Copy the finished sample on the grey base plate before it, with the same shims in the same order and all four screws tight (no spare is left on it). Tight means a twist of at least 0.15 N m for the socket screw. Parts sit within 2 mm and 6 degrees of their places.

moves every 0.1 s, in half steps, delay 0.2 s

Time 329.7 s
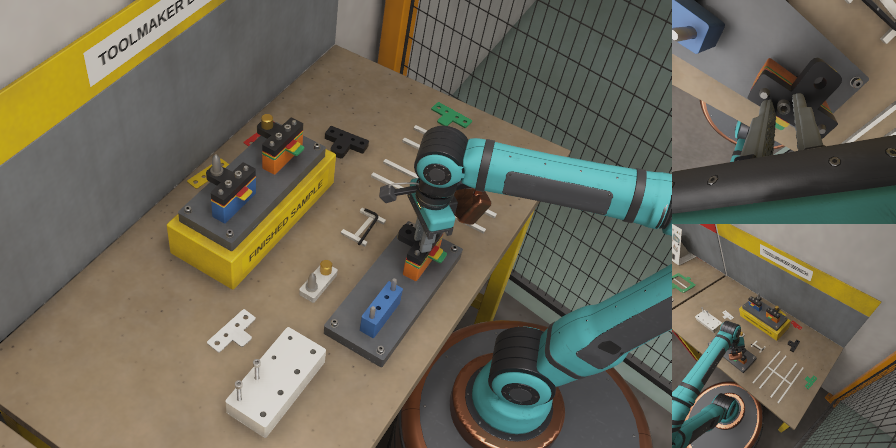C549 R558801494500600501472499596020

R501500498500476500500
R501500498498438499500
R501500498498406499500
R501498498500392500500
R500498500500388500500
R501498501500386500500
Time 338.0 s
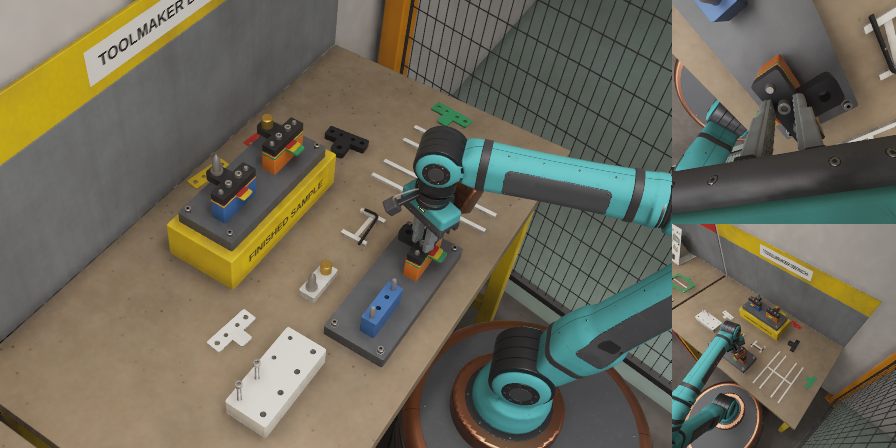C549 R558801494501600501434500575020

R500500500500388500500
R500500500500404500500
R500500500500440502500
hold
hold
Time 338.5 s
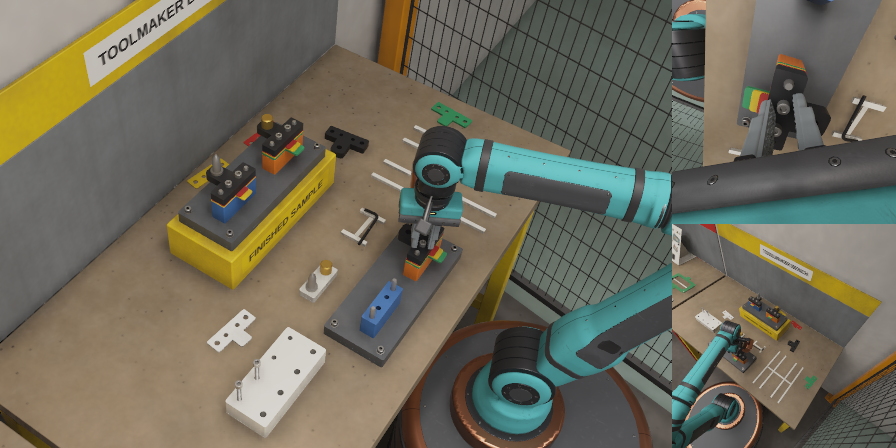C549 R557801494501600501400501500020

R502498500500500500500
hold
R502498500500500500480
hold
R500500498
hold
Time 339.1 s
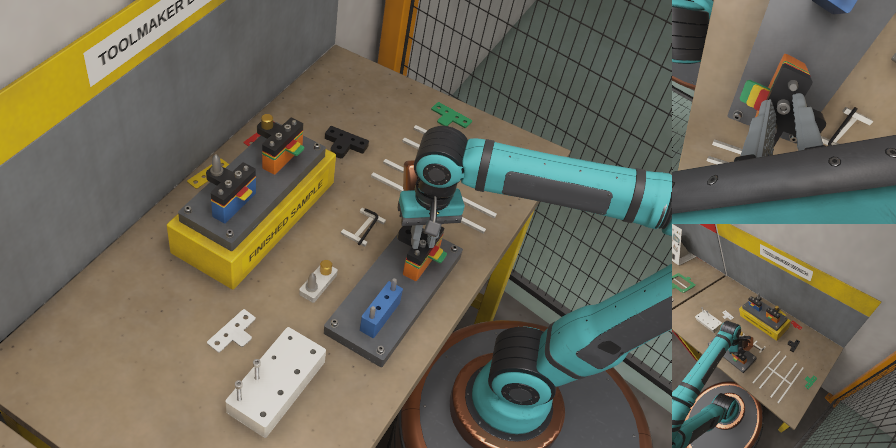C549 R558801494500600500401500489013

R500500498500518500500
R500498498500554500500
R500498498500588500500
R500498498500608500500
R500498498500614500500
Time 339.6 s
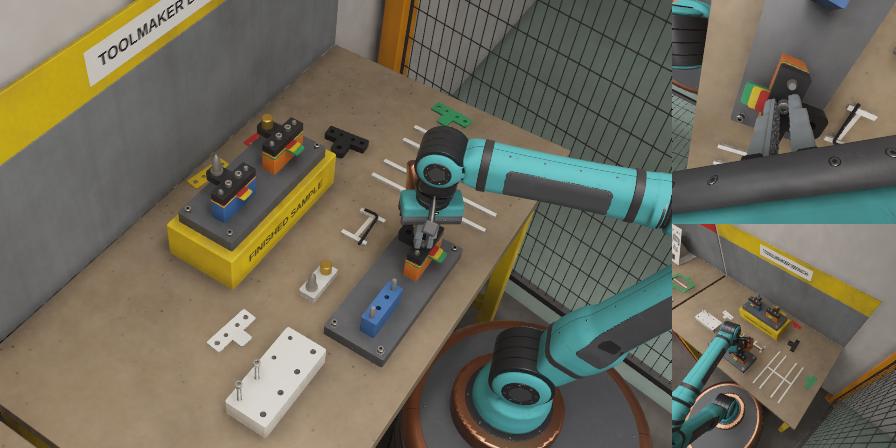C549 R558801494500600501400500500012

R500498500500614500500
R500498500500614500500
R500498500500614500500
R500498500500596500500
R500498500500558500500
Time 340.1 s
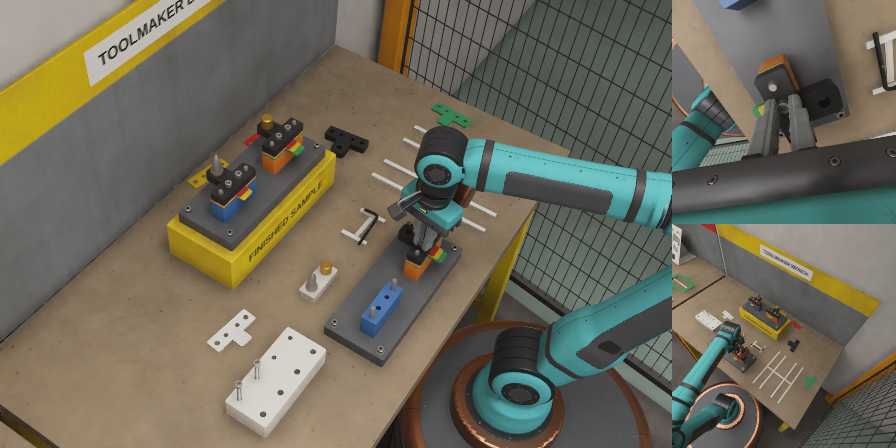C549 R558801494500600501434500575012

hold
R500498500500506500500
hold
hold
R500498500500500500514
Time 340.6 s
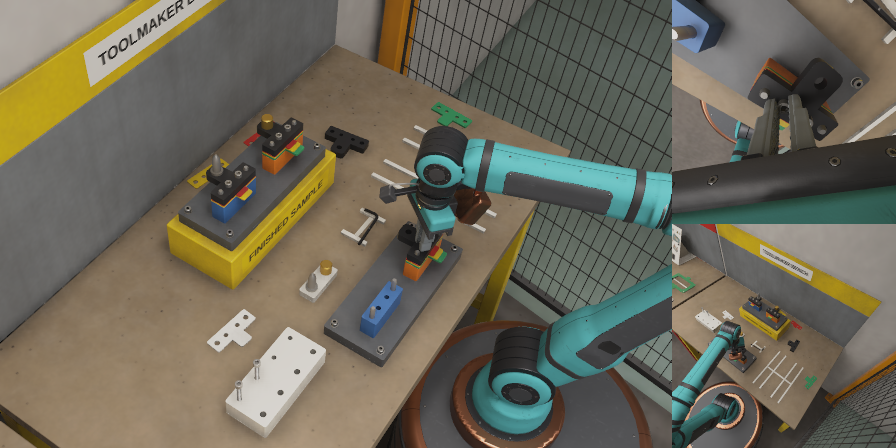C549 R558801494501600501472500596012

R500498500500500500508
hold
hold
R501498498500482500500
R501498498500446500500
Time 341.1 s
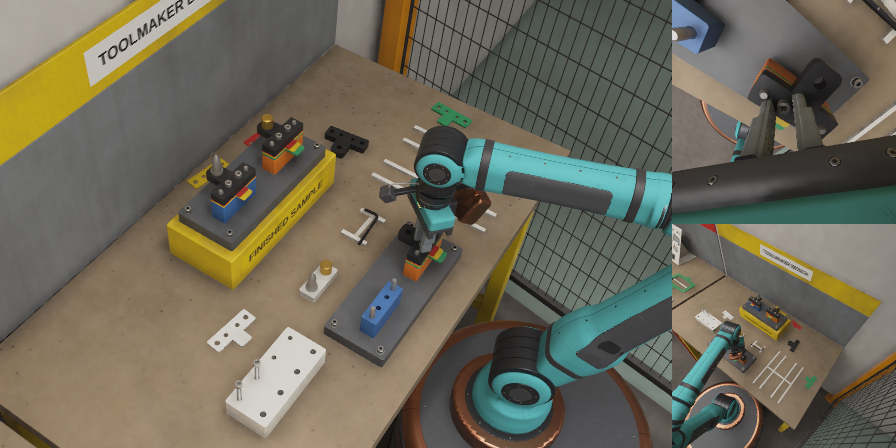C549 R558801494501600500472500596020

R501498498500412500500
R500498500500394500500
R500500500500388500500
R500500500500386500500
R502500499500386500500
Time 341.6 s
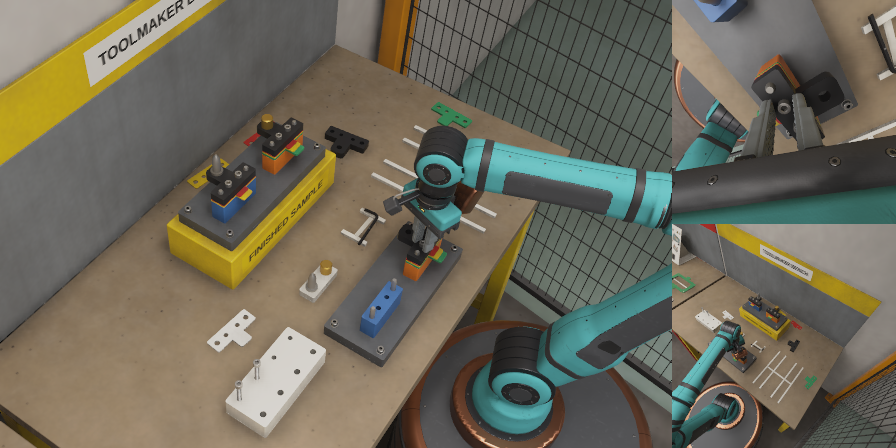C549 R558801494500600501434500575020

R502498499500388500500
R500498500500406500500
R500498500500442500500
R500500500500474500500
hold
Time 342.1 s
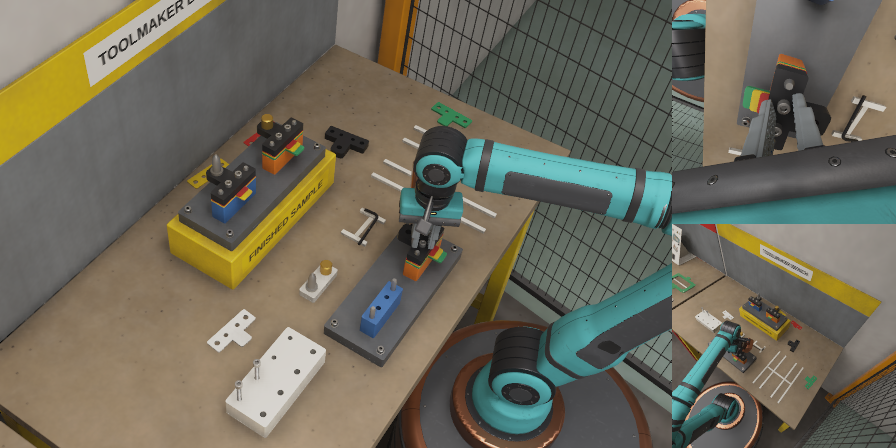C549 R558801494500600501400500500020

hold
hold
R500498500500502500480
hold
hold
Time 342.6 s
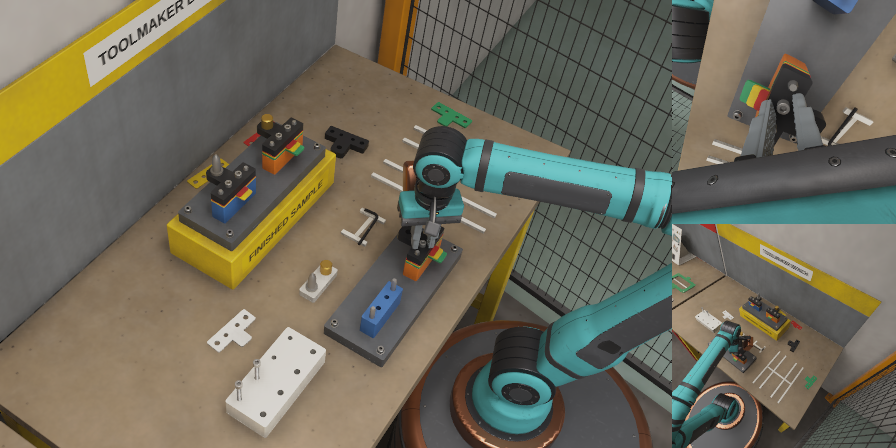C549 R558801494500600501401500489020

hold
R500498500500516502500
R500498500500554502500
R500498500500588500500
R500498500500606500500
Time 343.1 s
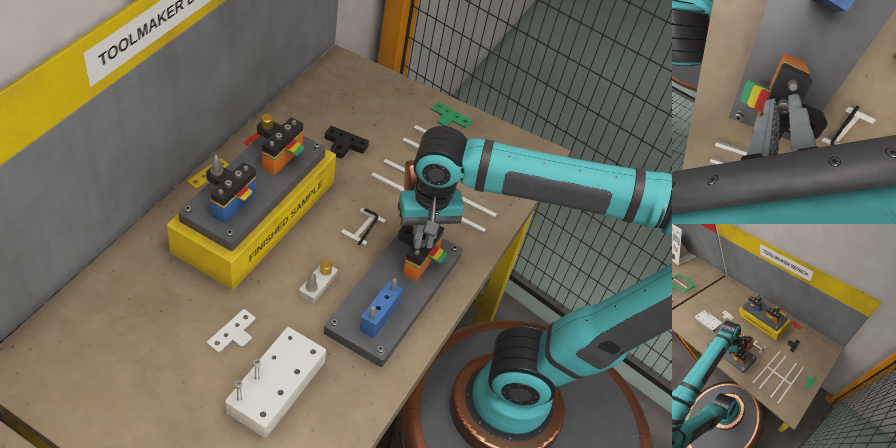C549 R558801494500600500400500495012

R500498500500612500500
R499498498502612499500
R499498498502612499500
R499498498500612500500
R498498499500596500500
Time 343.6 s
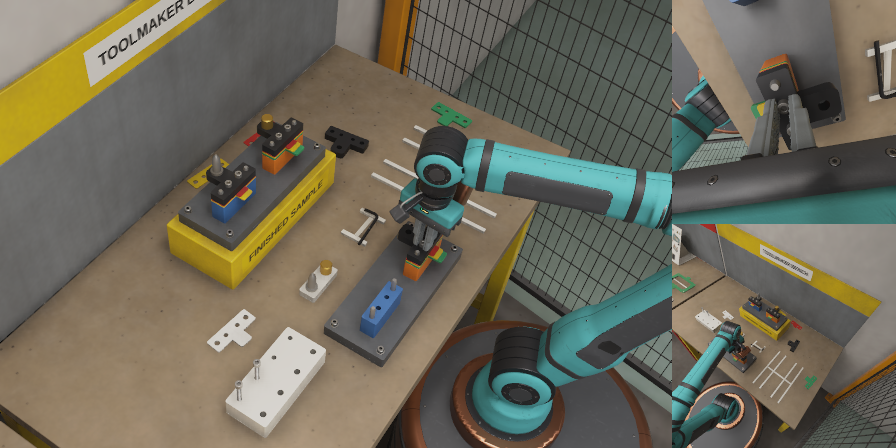C549 R558801494500600501428500569012

R500498500500560500500
hold
hold
hold
hold
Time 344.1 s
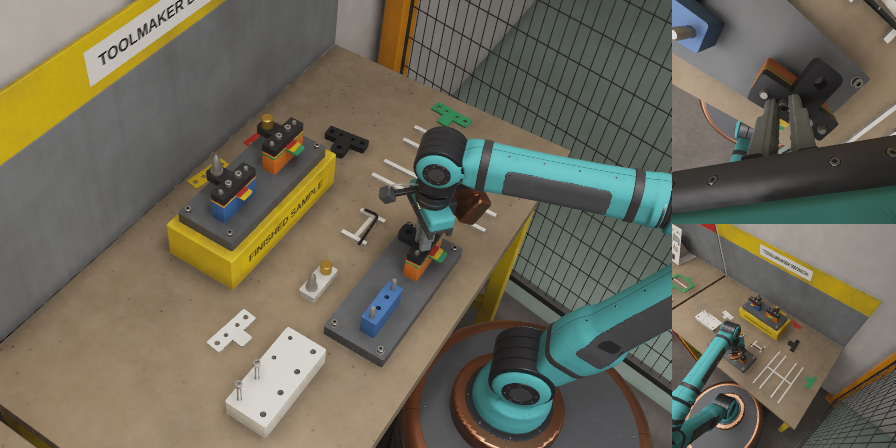C549 R558801494501600501472500596012

R501498498499500502515
R501498498499500502508
hold
R500498500
R500498500500482500500
R500498500500446500500
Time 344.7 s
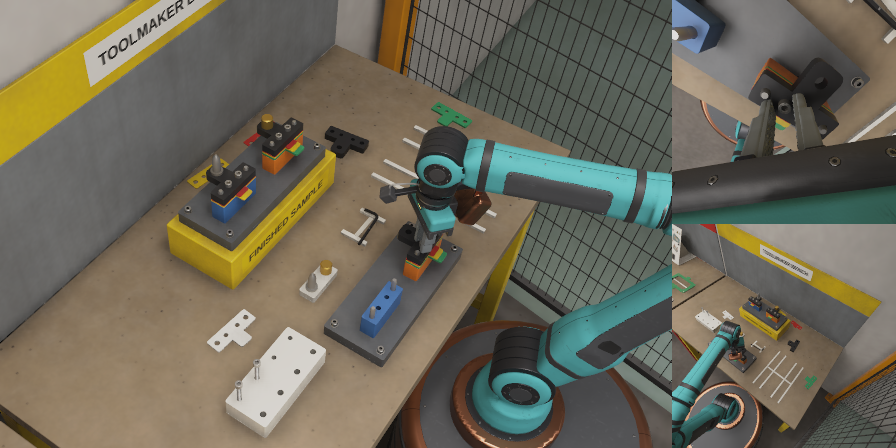C549 R558801494500600501472500596020

R501498498500412500500
R501498498500394500500
R500498500500388500500
R500498500500386500500
R500500500500386500500
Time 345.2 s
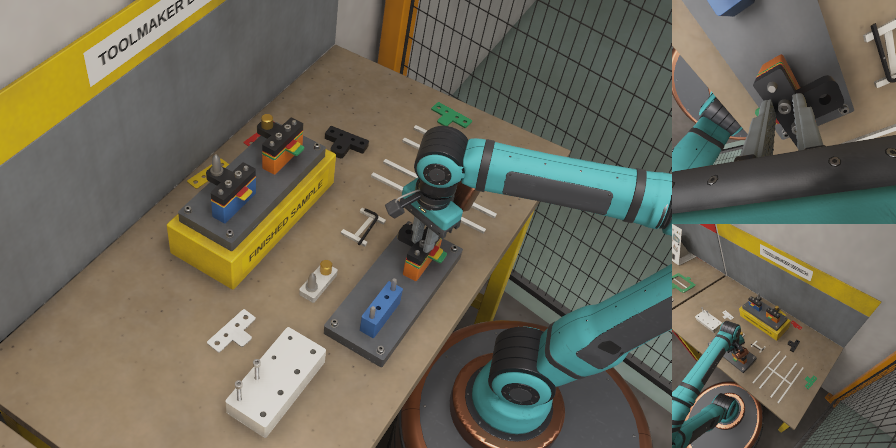C549 R558801493500600500428500569020

R502500499500388500500
R502500499500406500500
R502498500500442500500
hold
hold
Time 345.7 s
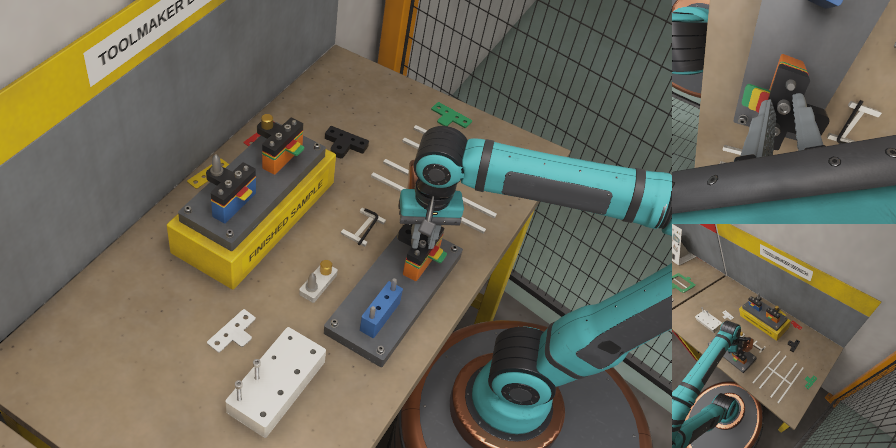C549 R558801493500600500400500495020

hold
R500500500500500500500
hold
hold
R500498498500500500480
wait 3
